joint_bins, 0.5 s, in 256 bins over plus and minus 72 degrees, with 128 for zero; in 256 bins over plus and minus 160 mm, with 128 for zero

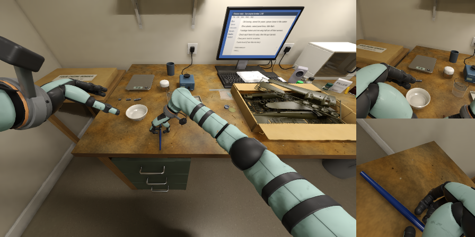R joints 86 12 -39 50 109 -94 -23, 596 88 -2, -9 -1 -100, -11 99 0, 12, tips 14 23 90, 15 57 92, 5 37 63. L joints 25 137 24 142 -118 55 -44, 476 167 284, 46 -59 -67, -78 -62 1, 81, tips 13 10 103, 18 -89 104, 3 -89 105. Torso joints 105. Camera 257 2 451, 69 1 -72, 1 -100 0

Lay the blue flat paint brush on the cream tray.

128 128 128 128 128 128 128 11 128 132 128 128 122 128 128 128 128 128 128 128 128 128 128 128 255 128 128 128 128 128 128 128 128 128 128
